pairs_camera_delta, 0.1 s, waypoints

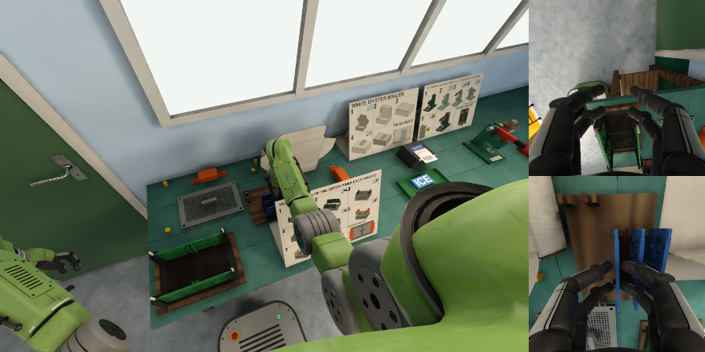R 52 65 921, 0 60 80, 34 75 -56, 10, tips 19 -13 147, 18 13 146, -18 13 146, -18 -13 147. L -554 287 590, 0 60 80, -16 -79 59, 34, tips 19 25 147, 18 -25 147, -18 -25 147, -18 25 147. Base. Head -20 53. Camera 1678, 0 -59 -80

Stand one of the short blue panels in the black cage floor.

R: position x=+0 y=+1 z=+1 rotation rx=+0.5 ry=+0.0 rz=+0.0 thumb thumb_x=+0 thumb_y=+0 thumb_z=+0 index index_x=+0 index_y=+1 index_z=+0 middle middle_x=+0 middle_y=+0 middle_z=+0 ring ring_x=+0 ring_y=+0 ring_z=+0 | L: position x=-1 y=+1 z=+0 grip=+1 thumb thumb_x=+0 thumb_y=+1 thumb_z=+0 index index_x=+0 index_y=+0 index_z=+0 middle middle_x=+0 middle_y=-1 middle_z=-1 ring ring_x=+0 ring_y=+1 ring_z=+0 | base forward=+0 left=+0 turn_left=+0.0
